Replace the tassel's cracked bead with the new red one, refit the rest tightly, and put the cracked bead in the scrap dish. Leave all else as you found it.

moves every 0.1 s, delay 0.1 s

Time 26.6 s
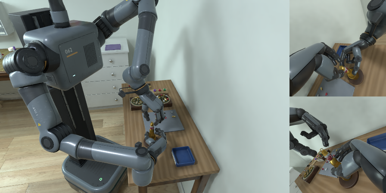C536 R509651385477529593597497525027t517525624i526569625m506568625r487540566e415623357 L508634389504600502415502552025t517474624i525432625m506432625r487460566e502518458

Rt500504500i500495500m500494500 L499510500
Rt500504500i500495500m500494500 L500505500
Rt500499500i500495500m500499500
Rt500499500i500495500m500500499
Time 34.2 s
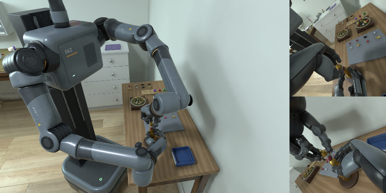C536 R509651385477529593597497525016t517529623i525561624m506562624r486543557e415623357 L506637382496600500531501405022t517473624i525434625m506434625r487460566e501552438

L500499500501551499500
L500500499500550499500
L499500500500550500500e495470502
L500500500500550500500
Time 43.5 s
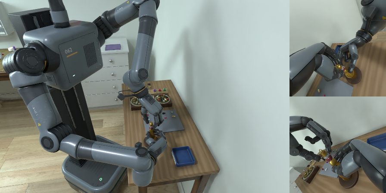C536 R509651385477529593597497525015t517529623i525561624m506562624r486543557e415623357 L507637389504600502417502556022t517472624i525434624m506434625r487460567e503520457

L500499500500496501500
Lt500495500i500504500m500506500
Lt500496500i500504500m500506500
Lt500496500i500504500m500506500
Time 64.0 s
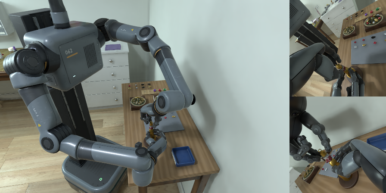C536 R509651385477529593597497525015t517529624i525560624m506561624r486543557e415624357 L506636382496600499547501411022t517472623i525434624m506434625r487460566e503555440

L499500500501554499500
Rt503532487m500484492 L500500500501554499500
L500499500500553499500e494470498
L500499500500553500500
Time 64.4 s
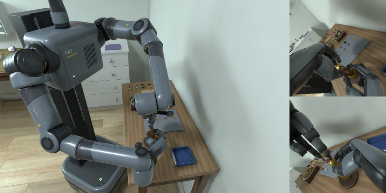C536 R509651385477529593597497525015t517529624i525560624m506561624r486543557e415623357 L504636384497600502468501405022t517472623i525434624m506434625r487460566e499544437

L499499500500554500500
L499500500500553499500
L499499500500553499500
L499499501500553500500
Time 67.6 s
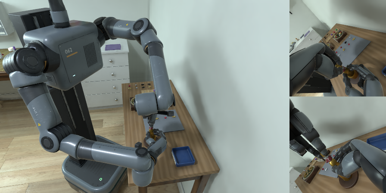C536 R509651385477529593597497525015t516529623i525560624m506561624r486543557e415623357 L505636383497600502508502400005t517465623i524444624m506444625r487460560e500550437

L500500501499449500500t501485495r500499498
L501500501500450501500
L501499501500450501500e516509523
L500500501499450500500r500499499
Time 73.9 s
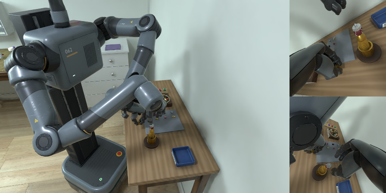C536 R511627384505600502539496592033t517522624i526572625m506572625r487541567e422609341 L489660409500600505408502461004t516465623i524445624m506444624r486457556e505546444

L500517500500516500500
L500511501500508500500
R500500501 L500506501
hold
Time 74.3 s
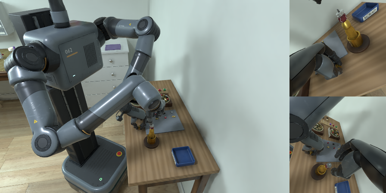C536 R511627384505600502539496592033t517522624i526572625m506572625r487541567e422609342 L490667409501600504402501482004t516465623i524445624m506444624r486457556e504547442

hold
hold
Lt501492498i500504499m500505498
Lt500501500i500501500m500501500
R500500500 Li500499500m500499500
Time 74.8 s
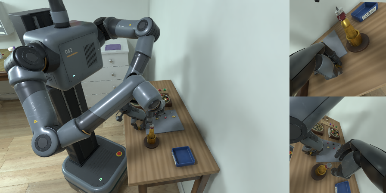C536 R511627384505600502539496592033t517522624i526572625m506572625r487541567e422609342 L490667409501600504402501481005t516465623i524444624m506444625r486457556e504547442

Lt500501500i500498500m500498500
Lt500501500i500497500m500498500
Lt500502500i500497500m500497500
Lt500509500i501489500m500489499r500501504
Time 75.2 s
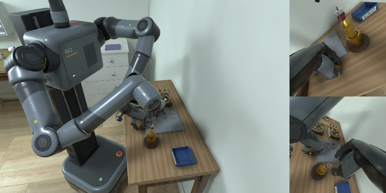C536 R511627384505600502539496592033t517522624i526572625m506572625r487541567e422609342 L490667409501600504402501481010t516468623i525442624m506441625r486457556e504547442

Lt500512500i501487500m500486499r500501505
Lt501509500m500490500r500501505
Lt501504500r500501505
Lr500501505
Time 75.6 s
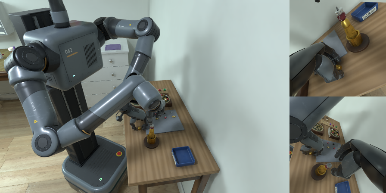C536 R511627384505600502539496592033t517522624i526572625m506572625r487541567e422609342 L490667409501600504402501481033t517478623i526429624m506429624r487458561e504547442

Lr500501504
L500493500r500501503
L500480500500502500500
L497474498500506500500
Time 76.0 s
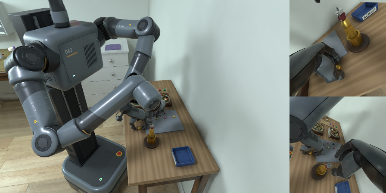C536 R511627384505600502539496592033t517522624i526572625m506572625r487541567e422609342 L490665409501600504402501482034t517478623i526428624m506428625r487460566e504544443

L492475495500512499500
L486481491500515500500
L482489487500515500500
L483495487500513500500
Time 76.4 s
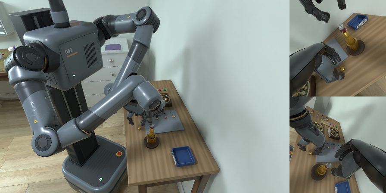C536 R511627384505600502539496592033t517522624i526572625m506572625r487541567e422609342 L486655407502600503400502500034t517478623i526428624m506428625r487460567e502537443

L486497490500510500500
L491498494500506500500
hold
hold
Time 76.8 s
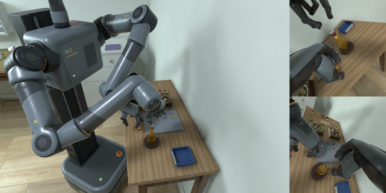C536 R511627384505600502539496592033t517522624i526572625m506572625r487541567e422609342 L481654403502600504401502513034t517478623i526428624m506428625r487460567e500536441

L500500500
hold
R499504500
R497511502
R496517502
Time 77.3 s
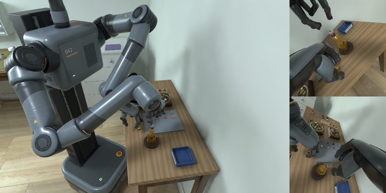C536 R511629384505600502539496592033t517522624i526572625m506572625r487541567e421610342 L481654403502600503401502513034t517478623i526428624m506428625r487460567e500536441

R497518501
R498517501
R500513501
R500508500
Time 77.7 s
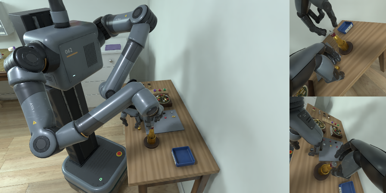C536 R510636385505600502539496592033t517522624i526572625m506572625r487541567e419612343 L481654403502600503401502513034t517478623i526428624m506428625r487460567e500536441

R500503500
hold
hold
R500500500t500503500i500498500m500497500
R500501500t500506500i500495500m500495500
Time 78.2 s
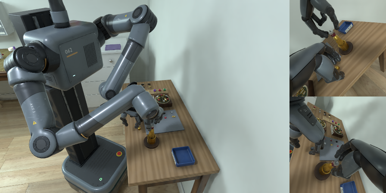C536 R510638385505600502539496592032t517522624i526571625m506571625r487541567e418612343 L481654403502600503401502513034t517478623i526428624m506428625r487460567e500536441

Rm500495500
Rt500505500i500495500m500495500
Rt500504500i500495500m500495500
Rt500504500i500495500m500495500
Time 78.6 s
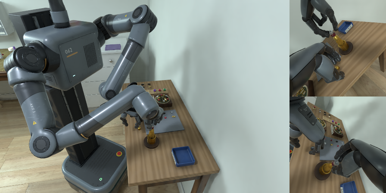C536 R510638384505600502539496592020t517529624i525565625m506565625r487541567e418612343 L481654403502600503401502513034t517478623i526428624m506428625r487460567e500536441

Rt500504500i500495500m500495500
Rt500505500i500495500m500495500
Rt500505500i500495500m500495500
Rt500500499i500499500m500494500
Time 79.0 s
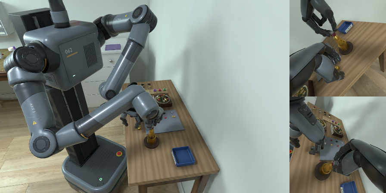C536 R510638385505600502539496592011t517532624i525560625m506560625r487541567e418612343 L481654403502600503401502513034t517478623i526428624m506428625r487460567e500536441

Rt501506498i500497499m500498499
Rt501513496i500495498m500496497r500500497
R500498500t502516496i500494498m500496497
R500495500t501511497i500495498m500496498r500500497
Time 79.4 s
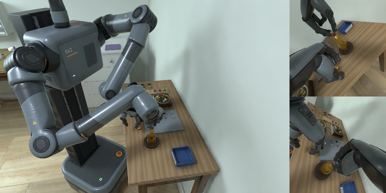C536 R510638385505600502539496592008t516535623i525560625m506558624r487541564e418612343 L481654403502600503401502513034t517478623i526428624m506428625r487460567e500536441

R500492500i500494498r500500497
R499491500m500496498r500500497
R500489500t501508497i499493498m500496498
R500489500r500500497
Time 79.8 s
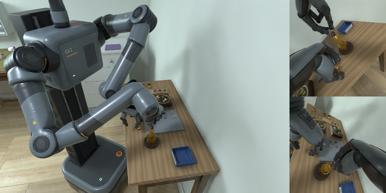C536 R510634384505600502539496592004t517537622i525559624m506557623r487541561e419611342 L481654403502600503401502513034t517478623i526428624m506428625r487460567e500536441

R500493501
hold
Rt501509498r500501498
R500500500
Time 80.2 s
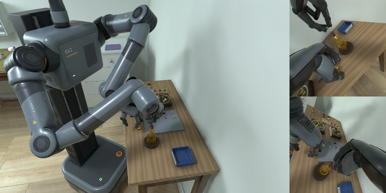C536 R510632385505600502539496592004t517536623i524558624m506557624r487541559e420610342 L481654403502600503401502513034t517478623i526428624m506428625r487460567e500536441

R500498499t501510497r500501498 L500498500
R499487498500498500500m500496498r500501499 L500487500
R497476494500496500500t501511496m500495498r500501499 L500473500
R492475480500494500500i500494498 L500460499500499500500
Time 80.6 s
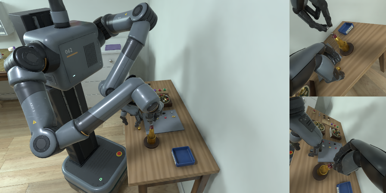C536 R509627383505600502536496593004t517537623i524558624m506557624r487542557e421608341 L481648403502600503401502513034t517478623i526428624m506428625r487460567e500531443

R486480466500492500500 L501453498
R482492457500492500500t502512496i499493498m500494498 L509452493500499500500
R481503453500493500500t502513496 L520456489500498500500
R482507452500493501500 L531465485
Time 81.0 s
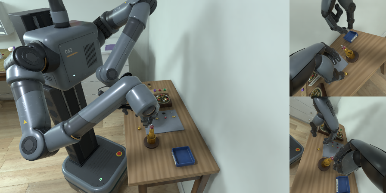C536 R502622366506600503525496597005t517536623i525559625m506558624r486543557e415605334 L485628400502600503401502510034t517478623i526428624m506428625r487460567e500519454

R483509454500493501500i499492497 L538476482
R484515457500493501500e483491488 L539488482500499500500
R484522460500493501500e483488487 L535499485500498500500
R488528469499493500500t501508497m500496499e488494493 L525511489
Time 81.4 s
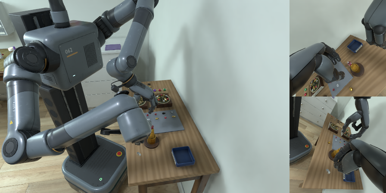C536 R495629348504600504514496599000t517544621i524554623m506553622r486543557e407601329 L501621393502600504400502508034t517478623i526428624m506428625r487460567e503519459

R493533480499494500500i500496499m500497499 L515519492500499500500
R496532491500495500500t499497502i500499501m500499502r500498510 L507520497
R499527497500496500500m500499502 L503516500
R500521500499497500500t500498502i500497501 L500508501
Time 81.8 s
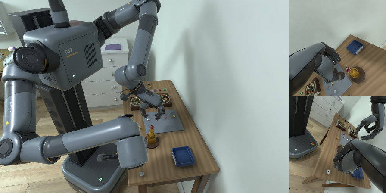C536 R493642342504600504506496600000t517541622i524555624m506552624r487540564e406603330 L506629391502600504400501508034t517478623i526428624m506428625r487460567e504524456

R499515501499498500500t500498501i500499500m500501500r500500503 L499502500
R499508501t501506498i500496498m500497498r500500499 L499500500
Rt501513496i499493497m500494497r500500497
Rt502515494i499492497m500492497
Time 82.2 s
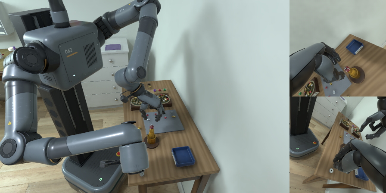C536 R492647342504600503504496600000t517542623i524553624m506550623r487541565e406604331 L505630391502600504400502508034t517478623i526428624m506428625r487460567e504524456

Rr500500497
R500500500r500500497 L500501500
L500508498
Rr500500497 L500517496
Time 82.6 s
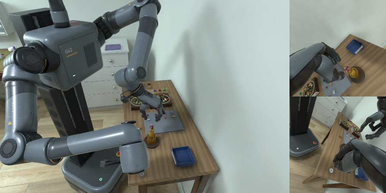C536 R492647342504600503505496600000t517543622i524553624m506549624r487541561e406604331 L506631390502600503400502507034t517478623i526428624m506428625r487460567e504525455

Rr500500497 L500521496
L501521497
Rr500501498 L501517499
Rr500501498 L500512500
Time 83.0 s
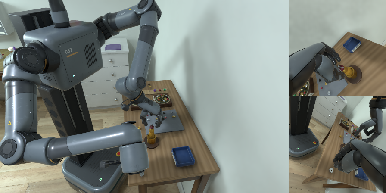C536 R493647342504600503505496600000t517543622i524553624m506549624r487541558e406604331 L506640389502600504400502508034t517478623i526428624m506428625r487460567e505531451

L500506500
Rr500501499
Rr500501499
hold
Lt500498500i500502500m500503500
Lt500496500i500504500m500505500
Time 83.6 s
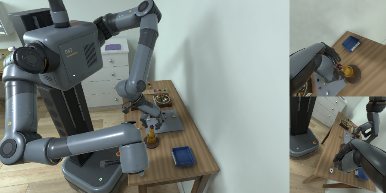C536 R493647342504600503505496600000t517543622i524553624m506549624r486543556e406604331 L506642389502600504400502508033t517478623i526429624m506429625r487460567e505532450

L500501500t500496500m500505500
Lt500496500i500504500m500505500
Lt500497500i500504500m500505500
Lt500497500i500504500m500505500
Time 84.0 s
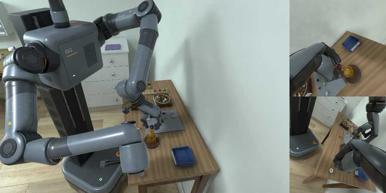C536 R493647342504600503505496600000t517543622i524553624m506549624r486543556e406604331 L506642389502600504400502508023t517473623i525433624m506435625r487460567e505532450

Lt500497500i500504500m500505500
Lt500496500i500504500m500505500
Lt500496500i500504500m500505500
Lt500496500i500505500m500506500
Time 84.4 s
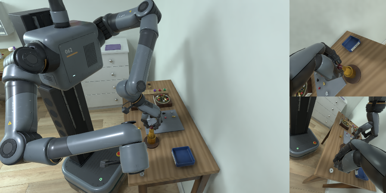C536 R493647342504600503505496600000t517543622i524553624m506549624r486543556e406604331 L506642389502600504400502508015t517470624i525438625m506441625r487460567e505532450

Lt500501500i500505500m500500499
Lt500498500i500501500m500502499
Lt500493498i500501499m500503498r500500499
L500497500t501489498i500501499m500505499r500500497
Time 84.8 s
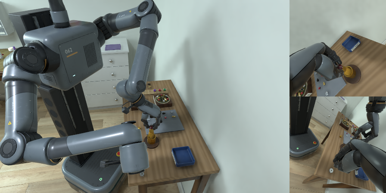C536 R493647342504600503505496600000t517543622i524553624m506549624r486543556e406604331 L506642389502600504400502508013t517471624i525440625m506442625r487460567e505532450

L500493500i500502499
L500488500i500504499m500505498r500500497
L500485501t500493498r500500497
L500484501r500500497
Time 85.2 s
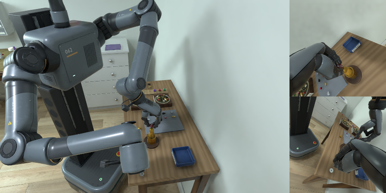C536 R493647342504600503505496600000t517543622i524553624m506549624r486543556e406604331 L506637389502600503400502508012t517469624i525439625m506442625r487460563e505529452

L500485500r500500497
L500490500
Lt500492498r500500497
hold
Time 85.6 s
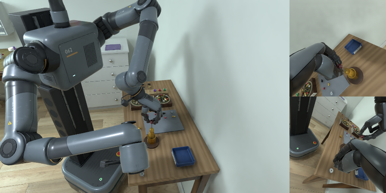C536 R493647342504600503505496600000t517543622i524553624m506549624r486543556e406604331 L506633389502600503400502508012t517469624i525440625m506442625r487460560e505527454

L500500500
L500498500r500499499
L501487499500501500500e497490504
L505476497500503500500
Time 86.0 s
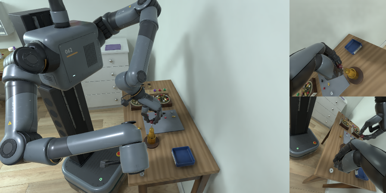C536 R493647342504600503505496600000t517543622i524553624m506549624r486543556e406604331 L506631389502600504400502508012t517469624i525440625m506442625r487459558e504525454

L518474492500506500500r500499499
L531480487500507500500
L541493483500507500500
L545507481500506500500
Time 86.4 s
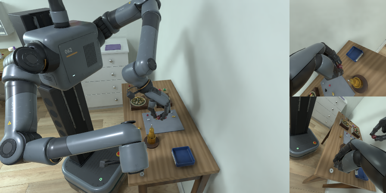C536 R492647342504600503505496600000t517543622i524553624m506549624r486543556e406604331 L518623384502600504402502518012t517469624i525440625m506442625r487458557e506524459

L546514480500505500500
L545516480499505500500t501490497i500505498m500505498r500499500
L540520483499506500500t501489497m500506498
L533524486499506499500i500506498
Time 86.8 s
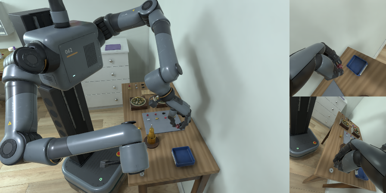C536 R493647342504600503505496600000t517543622i524553624m506549624r486543556e406604331 L538630375502600504403501526011t517469623i525440624m506442625r486458557e509535456

L522527490499505499500t501489497
L513528493499504499500
L506526497499503499500m500506497
L501520499499502500500
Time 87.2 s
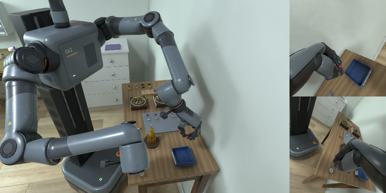C536 R493647342504600503505496600000t517543622i524553624m506549624r486543556e406604331 L545641372503600503405502532011t517469623i525440624m506443625r486457557e510545453

L500511500t501491498i500505499m500505498
L499504500500501500500t501492498i500504499m500504498
hold
hold
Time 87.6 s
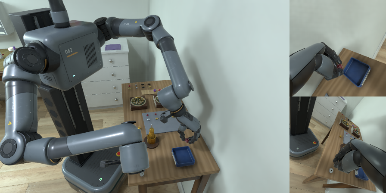C536 R493647342504600503505496600000t517543622i524553624m506549624r486543556e406604331 L545644372502600503406501533011t517469624i525440625m506443625r486457557e510547452

L495510495
L491522490
L490530489
L491532490
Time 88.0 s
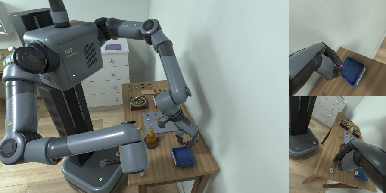C536 R493647342504600503505496600000t517543622i524553624m506549624r486543556e406604331 L542652369502600503406501533011t517469624i525440625m506443625r486457557e508553448

L494530494
L498525498
L500519500
L500514501
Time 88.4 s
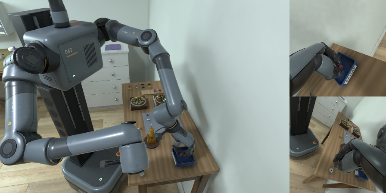C536 R493647342504600503505496600000t517543622i524553624m506549624r486543556e406604331 L541664367502600503406501533011t517469624i525440625m506443625r486457557e505562444

L500507500
hold
hold
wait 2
Lt500494498i500503499m500503499
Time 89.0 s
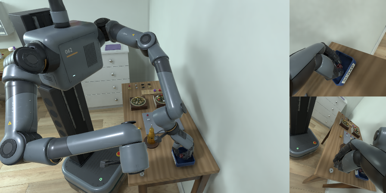C536 R493647342504600503505496600000t517543622i524553624m506549624r486543556e406604331 L541666367503600503406501533011t517469624i525440625m506443625r486457557e505563443

Lt500498500i500501500m500501500
Lt500501500i500499500m500499500
Lt500501500i500499500m500499500
Lt500502500i500498500m500498500
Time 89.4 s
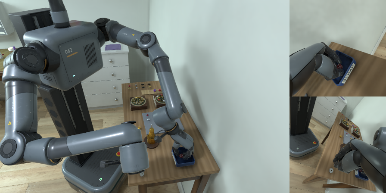C536 R493647342504600503505496600000t517543622i524553624m506549624r486543556e406604331 L541665367503600503406501533014t517471624i525439625m506441625r486457557e505563443

Lt500502500i500497500m500497500
Lt500504500i500496500m500496500
Lt500502500m500495500r500501502
Lt500500499m500495500r500501505
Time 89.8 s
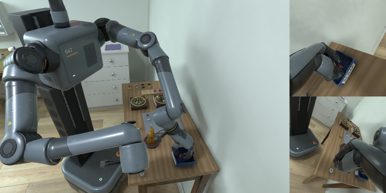C536 R493647342504600503505496600000t517543622i524553624m506549624r486543556e406604331 L541665367503600503406501533021t517474624i525435625m506437625r486457557e505563443

Lt500498500m500497499r500502507
L500498501r500502506
L500486501r500501505
L499472501500498500500
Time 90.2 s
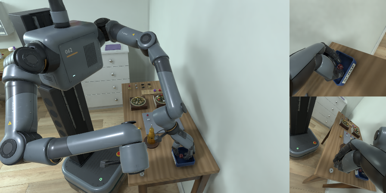C536 R493647342504600503505496600000t517543622i524553624m506549624r486543556e406604331 L541663367503600503406502533021t517472624i525434625m506435624r487460565e506561444

L498466506500492500500r500500502
L497468514500487500500
L496478526500484500500e503471509
L495490538500482500500e505476514
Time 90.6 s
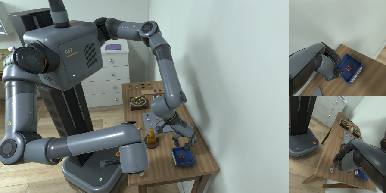C536 R492647342504600503505496600000t517543622i524553624m506549624r486543556e406604331 L539650373503600503401502516021t517472624i525434625m506435624r487460566e508549447

L495497545501481500500e506482516
L494500548501480501500
L494501549501480501500
L494501548501481500500
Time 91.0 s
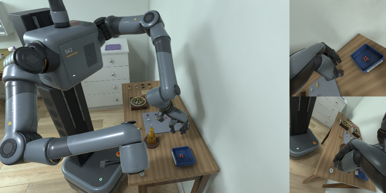C536 R493647342504600503505496600000t517543622i524553624m506549624r486543556e406604331 L536649393501600503401502487021t517472624i525434625m506435624r487460566e510542455

L495500548501481500500
L495499548501481500500
L494499548501481501500
L494500548501481501500
